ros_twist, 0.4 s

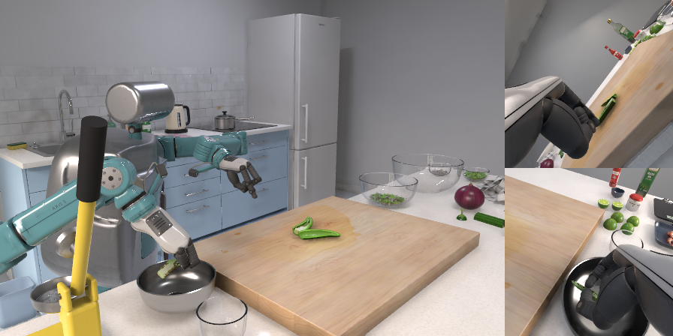R 355 -471 70, 18 46 -87, 69 -69 -22, 0, tips 18 35 106, 19 54 109, 7 44 63. L 484 -129 110, 51 -26 -82, -54 64 -54, 0, tips 21 -44 80, 18 -48 125, 6 -44 74. Camera 504 -1213 431, -2 97 -22, 100 2 -1

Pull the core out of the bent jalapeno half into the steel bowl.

right_twist: {linear: {x: -0.008, y: -0.004, z: -0.007}, angular: {x: -0.01, y: 0.02, z: -0.01}}
right_gripper: {position: 0.000}
right_thumb: {thumb_x: 0.000, thumb_y: 0.000, thumb_z: 0.000}
right_index: {index_x: 0.000, index_y: 0.000, index_z: 0.000}
right_middle: {middle_x: 0.000, middle_y: 0.000, middle_z: 0.000}
left_twist: {linear: {x: 0.000, y: 0.000, z: 0.000}, angular: {x: 0.00, y: 0.00, z: 0.00}}
left_gripper: {position: 0.000}
left_thumb: {thumb_x: 0.000, thumb_y: 0.000, thumb_z: 0.000}
left_index: {index_x: 0.000, index_y: 0.000, index_z: 0.000}
left_middle: {middle_x: 0.000, middle_y: 0.000, middle_z: 0.000}
